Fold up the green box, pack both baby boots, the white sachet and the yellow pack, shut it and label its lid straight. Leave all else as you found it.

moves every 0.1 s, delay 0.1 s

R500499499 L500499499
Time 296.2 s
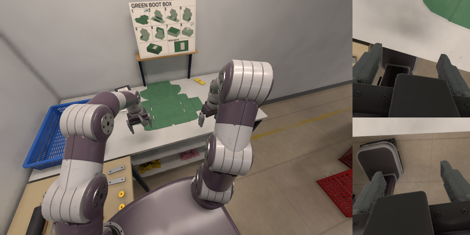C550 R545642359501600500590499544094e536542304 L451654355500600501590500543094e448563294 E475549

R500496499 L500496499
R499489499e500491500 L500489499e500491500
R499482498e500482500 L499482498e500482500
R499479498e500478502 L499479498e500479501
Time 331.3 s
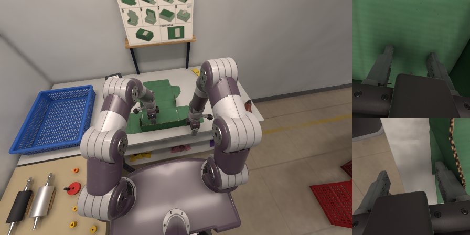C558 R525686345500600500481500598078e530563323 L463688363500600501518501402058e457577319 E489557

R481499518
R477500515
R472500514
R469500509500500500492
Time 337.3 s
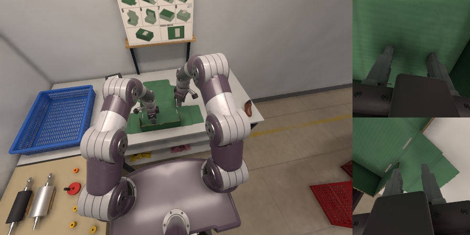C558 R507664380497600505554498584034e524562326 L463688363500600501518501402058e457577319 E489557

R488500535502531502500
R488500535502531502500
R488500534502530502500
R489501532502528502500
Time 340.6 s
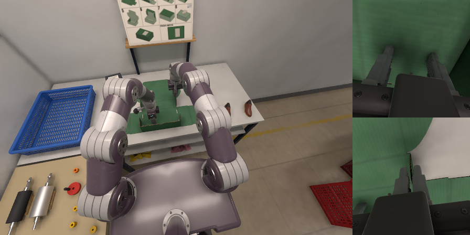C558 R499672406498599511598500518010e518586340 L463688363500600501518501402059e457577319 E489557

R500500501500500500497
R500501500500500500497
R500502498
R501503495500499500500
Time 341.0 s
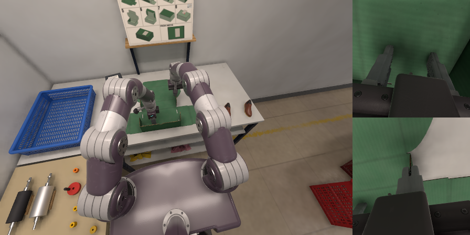C558 R499672406498599511598500518002e518586340 L463688363500600501518501402059e457577319 E489557

R502500490
R504497484
R505495478498500499504
R505495475
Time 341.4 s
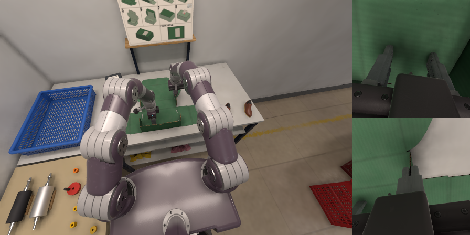C558 R499670403497599513598501519002e519581338 L463688362500600500518500402059e457577318 E489557

R505496473
R506498472
R506501471
R506504472
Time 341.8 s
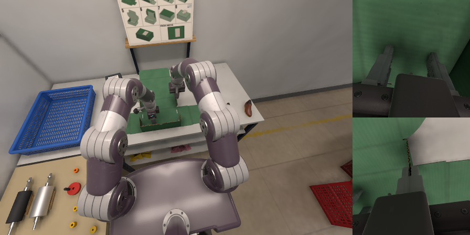C558 R501668394497599513598500520003e520572332 L463688363500600500518500402059e457577319 E489557

R506507472
R506510472
R506513475
R506516477
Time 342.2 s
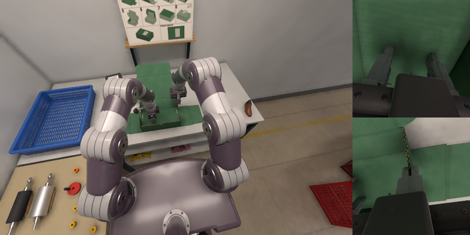C558 R503669384497599513598501520002e521566328 L463688363500600501518501402059e457577319 E489557

R506517480
R505517484
R504515488
R503513491498501499504
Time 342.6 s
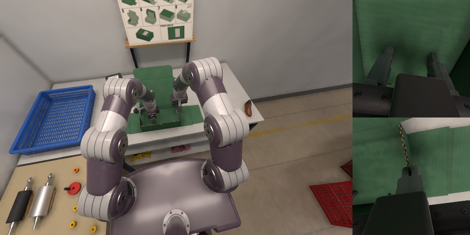C558 R504674377497599512598501520003e521565326 L463688363500600501518501402059e457577319 E489557

R503510495
hold
hold
R501504500
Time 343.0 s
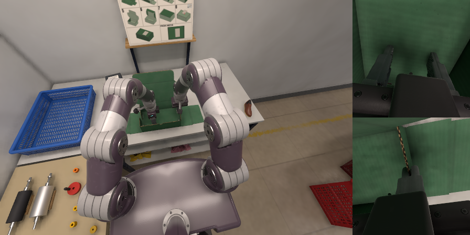C558 R505676374497599512598500520003e521566326 L463688363500600501518501402059e457577319 E489557

hold
hold
hold
hold
R501503500499501500490 L500497498498499500483
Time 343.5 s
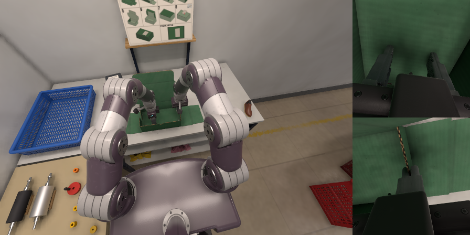C558 R505676374498599512598500520002e521566326 L463688363500600501518501402059e457577319 E489557

L500483498499496500500
L500475499501486500500
R501503498499501500500 L498476497502477500500
L497477497502471500500
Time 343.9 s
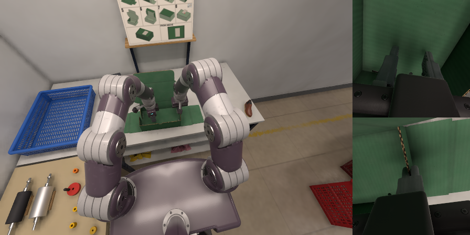C558 R505676373497599511598500520002e521565325 L463681361500600501531501405042e457572316 E489557

L496477497503468500500
L495478498504467499500
L493480497504467499500
L489482498504466498500
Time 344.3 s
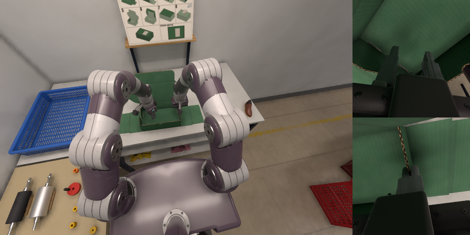C558 R505677374497599512598500520002e521565325 L461672361500600506571505430042e456564310 E489557

L485484498505467498500
L483486498506467497500
L481487497507467497500
L480490497507468497500
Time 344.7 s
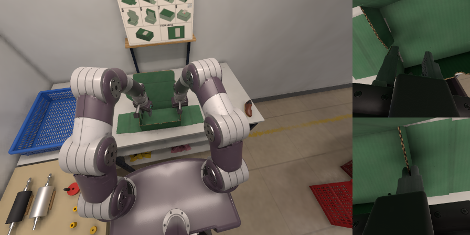C558 R505677374497599512598500520002e521566325 L454665360499599514596505472042e453558305 E489557

L478495497508470497500
L478507498508475497500
L481520499507481498500
L489535503504490499500
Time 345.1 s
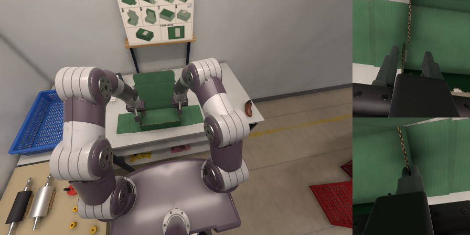C558 R505677374497599512598500520002e521566325 L445666359496597525599501513042e449555301 E489557

L496544505
L499542505
L500532503500500500465
L500517501
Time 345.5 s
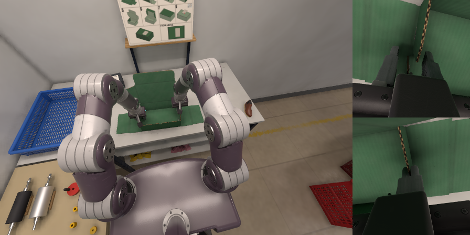C558 R505677373497599512598500520002e521565325 L443683361496596526598499519042e447566309 E489557

L500505500
L501500500501501501500
hold
hold
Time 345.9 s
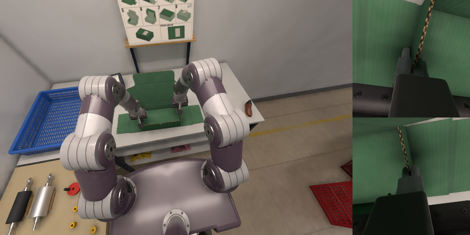C558 R505677373498599512598500520002e521565325 L443686361495596526598500518007e447569311 E489557

L500499500
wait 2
L500502500499500500500
L500505500498500500500
L500506500497500500500
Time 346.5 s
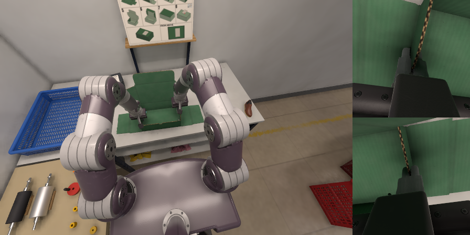C558 R505677374497599512598500520002e521566325 L443686361496596526598500518007e447570312 E489557

L500507500
hold
R501502499499501500526 L500503499499499500500
L499501499
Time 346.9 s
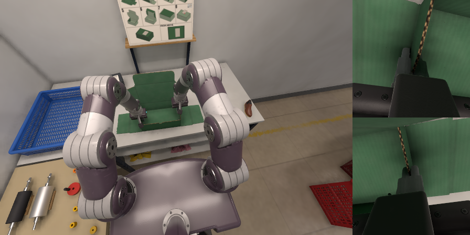C558 R505677373497599512598500520002e521566325 L443687362496597524598500518007e446571313 E489557

R501499499 L499499500
R500485500499500500500
R502473499 L500499499
R515469501499500504500
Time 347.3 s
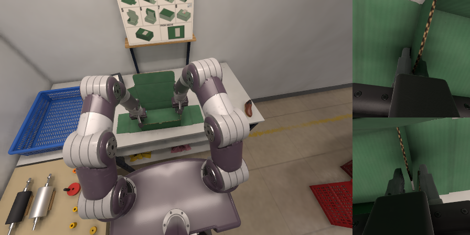C558 R505675373498599511598500519028e521565324 L443687361496597523598499519007e446571312 E489557

R531472504498499508500
R544480507497499511500
R552490509496499512500
R554501510498499513500
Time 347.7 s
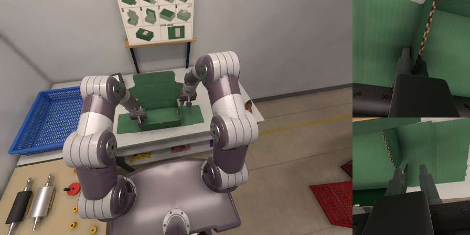C558 R517664375488599508597510520028e532558322 L443687361496597523598500519007e446571313 E489557

R552509510500498514472
R550517508501498514500
R546520508503498513500
R537518506503499510500
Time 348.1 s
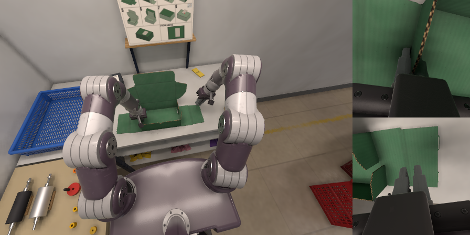C558 R538667379468594505593531522000e550564327 L443687361496597523598500519007e446571313 E489557

R525513504502499507500
R512507501
R504502499501500501500
R499499499
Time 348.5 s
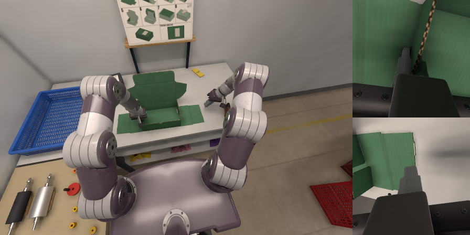C558 R550673381457590507588541524000e560572330 L443687361496597523598500519007e446571312 E489557

hold
R499499499
hold
R499498498 L499499498
R499498497
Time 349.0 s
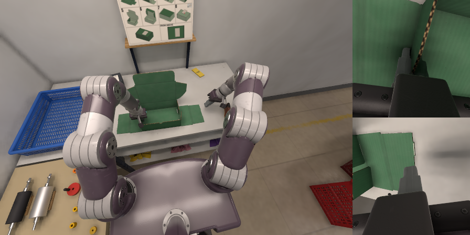C558 R550673381456590508588541524000e561572330 L443687361496597523598500519007e446571312 E489557

hold
hold
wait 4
R500509499500501500500 L500499498500500496500
R501519499500501501500 L500500498501500493500
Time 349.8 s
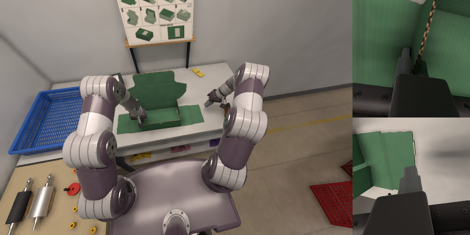C558 R550673381457590508588541524000e561572330 L443687361496597523598500519007e446571312 E489557

R501524499 L499500498501500492500
R500523499501501501500 L499500499501500492500e489503499
R497518498 L499501499501500492500
R495512498 L500501500501500492500
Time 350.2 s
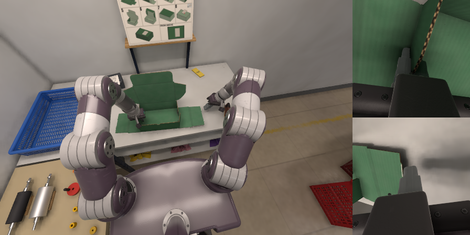C558 R550683381455589508588542523000e562579333 L442687361505597524598490519007e442570312 E489557

R491506498 L500501500500501494500
R487502497
R486499497 L499501499500500499500
R488496498 L499501499500500500500
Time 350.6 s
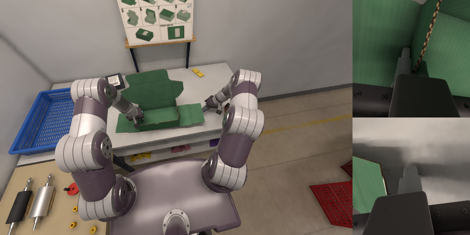C558 R547686381455589508588542523000e561581334 L442687361513596525597483518007e439572311 E489557

R488489497 L500501499499500502500
R486481496 L500501499499500504500
R483478494 L500502499499500506500
R481479492 L500502499499500507500
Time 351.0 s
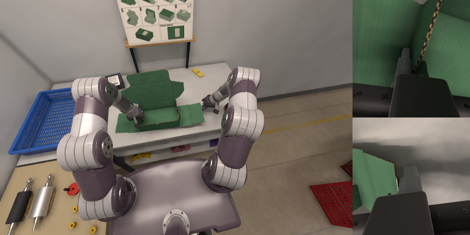C558 R542682379455589509588542523000e557577332 L442687361509597524597486519007e440571312 E489557

R479482490 L500502498498500507500
R477483489 L500502499498500507500
R474480488 L501501500499500506500
R471476488 L500501500500500504500
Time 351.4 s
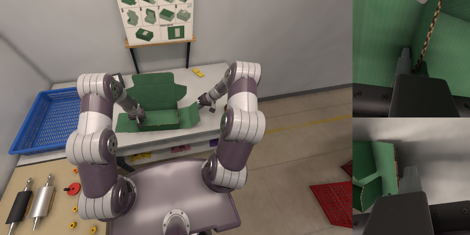C558 R534675376455589509588542523000e552569328 L442687361500598522598496518008e444570314 E489557

R469474488500499502500
R468474489500498504500
R468475490500498504500
R469478492500499504540
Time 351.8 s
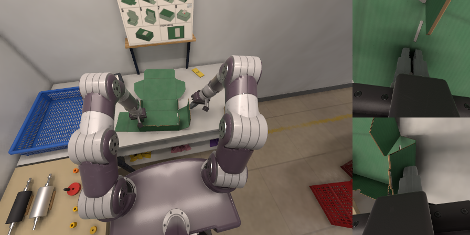C558 R522665372454588509587543524000e545560322 L443687361497598521598499518008e445570315 E489557

R475485495500499503540
R482493497500499501540
R488502499500500500534
R490510500
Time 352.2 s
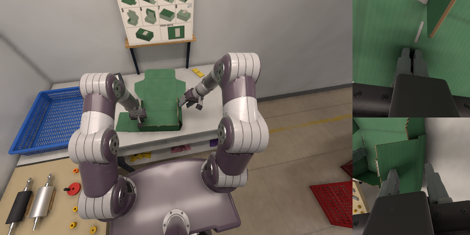C558 R511658370451587509585546525045e541556318 L443687361498598521598498518008e446570315 E489557

R489516498500500498500
R487520497501501494500
R486521495502502489500
R488520494502503485492
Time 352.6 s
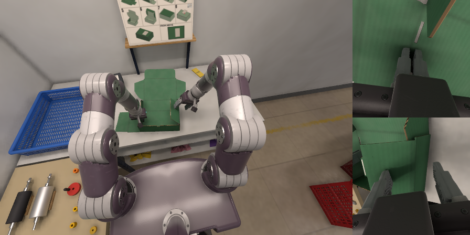C558 R506665369454588509587543524070e537559320 L443687361498598521598498518008e446570315 E489557

R492519494502503482500
R497519495501504480484
R501523496501503479500
R507532497502503480484
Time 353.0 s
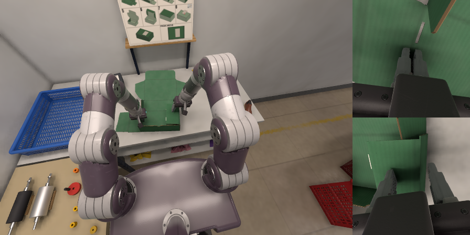C558 R502669369476596514596521520051e527558321 L443687362498598522598498518008e446570316 E489557

R502501503500500500500 L501501502500500500500
R502501502500500500510
hold
hold
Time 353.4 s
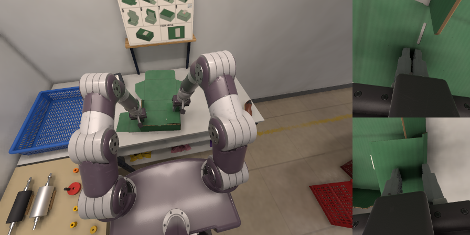C558 R502668369478597514596519519046e526557320 L443687361498598522598498518007e445570315 E489557

hold
R504493498501503500500
R508484498502505501500
R512476499503506501500
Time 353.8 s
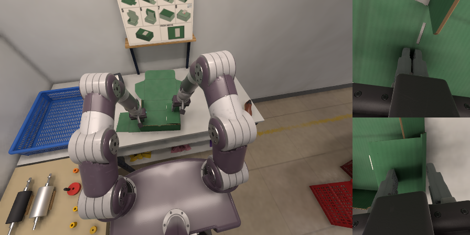C558 R502667369479597515597519518051e526556319 L443687361498598522598498518007e445570315 E489557

R513474502503506500500
R514471506502504500500
R514472511502502500493 L500500500500500501529
R508477521500501497500
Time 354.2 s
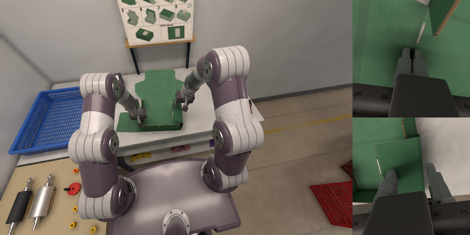C558 R508657370479596520597519511051e531550313 L443687361498598522598498518007e445570315 E489557

R501485532498502492500 L499498500
R493499538495502488500 L499486499501502501500
R488511537494502487500 L500470498501504501500
R489517526494502489500 L501453496501507501500
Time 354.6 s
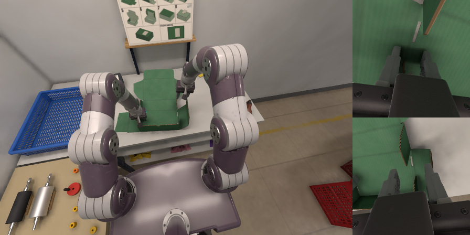C558 R508651382488598517599510509044e528552318 L443685361497598522599499517036e446568314 E489557

R492517514496502492500 L503444495501510502524
R496510504498501496500 L513453497498517503500
R499503500 L523472498495524504500
L525491500493529505500
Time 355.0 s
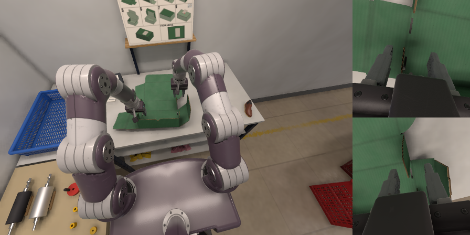C558 R505657390501599510600499506044e522563327 L446666360498597523600502501060e448555303 E489557

L523504501493532504500
L520511500493533504500
L519513499494533504500
L517514498495532503500
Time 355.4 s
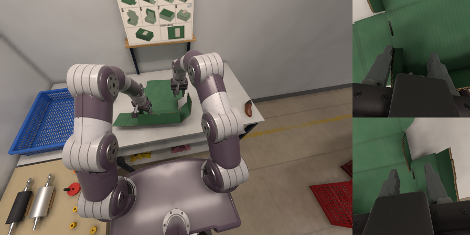C558 R505657390501599511600499506044e522563327 L455666360499599514590507457060e452557305 E489557

L516516498495532503500
L511520500495533502500
L507524501496533501500
L504526501497533500500
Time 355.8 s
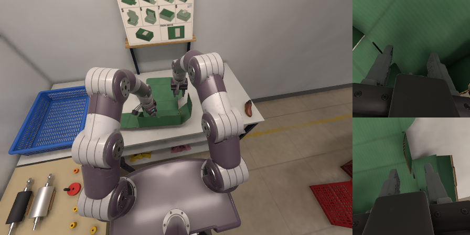C558 R505657390501599511600499506044e522563327 L461673360499600506559505420060e456563311 E489557

L503525500497531500500
L502521500498526500500
L502516500499520500500
L501512500499512501500
